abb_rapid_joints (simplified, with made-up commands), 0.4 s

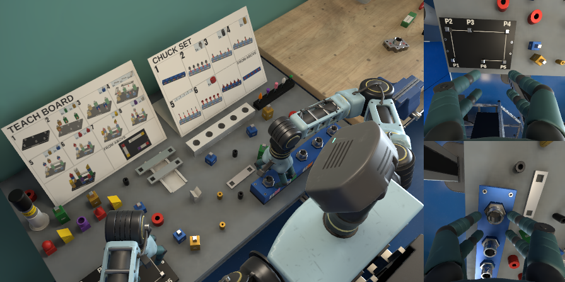R joints 71 53 -80 137 78 -94 74, 317 -139 75, 0 1 -100, 99 14 0, 41, tips 18 -28 131, 19 29 131, -19 27 131, -19 -28 131. L joints 34 108 -21 138 -70 89 -49, 305 330 191, 0 0 -100, 3 -100 0, 44, tips 19 30 131, 19 -30 131, -19 -30 131, -19 30 131. Torso joints 725. Base. Camera -24 393 1119, 44 -37 -82, -64 -77 0
T_ROB_R: MoveAbsJ [70.6,53.2,-79.6,137.1,78.3,-94.3,74.3], v10, fine, tool0;
T_ROB_R: g_MoveTo 40.8;
T_ROB_R: Set_thumb [18.2,-28.4,131.1];
T_ROB_R: Set_index [18.6,28.7,130.8];
T_ROB_R: Set_middle [-18.6,27.1,130.8];
T_ROB_R: Set_ring [-18.6,-27.7,131.0];
T_ROB_L: MoveAbsJ [34.4,107.9,-21.3,137.6,-69.6,88.5,-49.1], v10, fine, tool0;
T_ROB_L: g_MoveTo 43.9;
T_ROB_L: Set_thumb [18.6,30.1,131.3];
T_ROB_L: Set_index [18.6,-30.1,131.1];
T_ROB_L: Set_middle [-18.6,-30.0,131.1];
T_ROB_L: Set_ring [-18.6,30.0,131.1];
Set_torso [724.8];
Set_base [0.0,0.0,0.0];

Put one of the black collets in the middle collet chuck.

T_ROB_R: MoveAbsJ [76.8,47.3,-77.4,134.7,85.8,-98.3,52.3], v100, fine, tool0;
T_ROB_R: g_MoveTo 40.4;
T_ROB_R: Set_thumb [18.2,-28.3,131.2];
T_ROB_R: Set_index [18.6,28.6,130.8];
T_ROB_R: Set_middle [-18.6,27.1,130.6];
T_ROB_R: Set_ring [-18.6,-27.1,130.9];
T_ROB_L: MoveAbsJ [34.3,107.9,-21.3,137.6,-69.7,88.5,-49.1], v10, fine, tool0;
T_ROB_L: g_MoveTo 44.2;
T_ROB_L: Set_thumb [18.6,30.2,130.8];
T_ROB_L: Set_index [18.6,-30.3,131.4];
T_ROB_L: Set_middle [-18.6,-30.3,131.4];
T_ROB_L: Set_ring [-18.6,30.3,131.4];
Set_base [-0.1,0.0,0.0];
